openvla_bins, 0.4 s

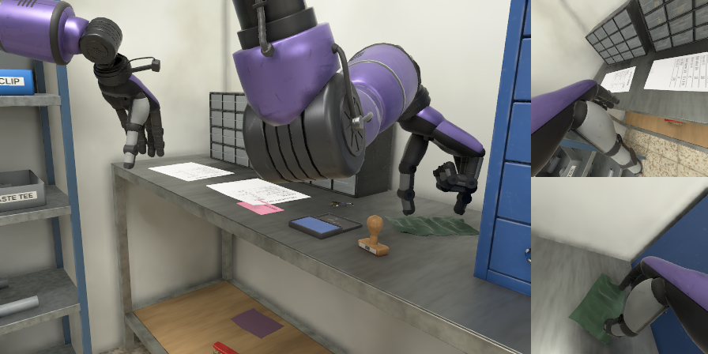R 399 65 954, -2 98 21, 100 0 10, 64, tips 26 19 218, 26 143 219, 11 76 130, -17 70 115, -37 69 104. L -351 -64 1175, -1 98 22, -11 21 -97, 168, tips 26 19 216, 37 -182 218, 7 -183 219, -22 -184 213, -49 -181 180. Camera 1207, 1 -98 -22

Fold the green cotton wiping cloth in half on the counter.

128 129 134 129 130 129 82 128 133 128 128 122 128 128 128 129 128 128 127 127 128 129 128 128 128 128 128 128 255 128 128 128 128 128 128 128 128 128 128 128 128 128 128 128
